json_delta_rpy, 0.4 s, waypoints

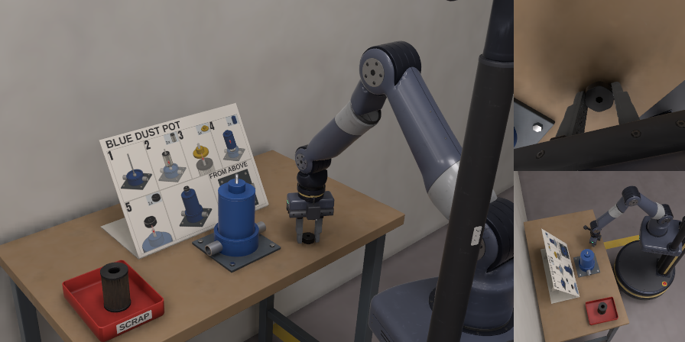R 503 160 14, -1 0 -100, -17 -98 0, 34. Camera -720 712 866, 85 -28 -45, -31 -95 2

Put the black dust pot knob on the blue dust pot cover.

{"arm": {"position": {"x": 0.6, "y": 3.3, "z": 27.8}, "rotation": {"roll": 0.0, "pitch": 0.1, "yaw": 0.5}, "grip": 0.00}}
